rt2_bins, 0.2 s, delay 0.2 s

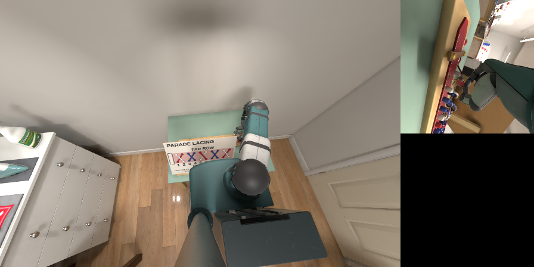R 400 -134 66, -36 81 -46, -92 -40 1, 0, tips 18 36 107, 19 49 108, 6 45 63. Base. Head -6 63. Camera 3 167 965, 45 -4 -89, -10 -100 0

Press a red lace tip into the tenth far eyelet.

0 128 128 128 128 128 128 255 128 127 129 128 129 129 128 128 128 128 128 128 128 128
